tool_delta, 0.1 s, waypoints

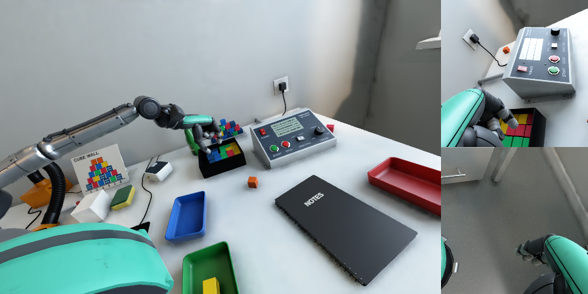R 240 599 -340, -24 94 -23, 67 33 66, 96, tips 15 -12 123, 21 106 124, 4 106 125, -13 107 122, -28 104 102. L -89 229 434, 11 99 5, -73 12 -68, 23, tips 15 -20 124, 15 -73 126, 6 -43 74, -10 -40 66, -21 -39 60. Base. Head 48 15. Camera 1116, -14 48 86, 96 28 0

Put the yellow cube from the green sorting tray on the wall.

R499500500499500500500t500500500 L501500499500500500501t500500500i500500500m500500499r500499500l500500500 B471457500 E500501
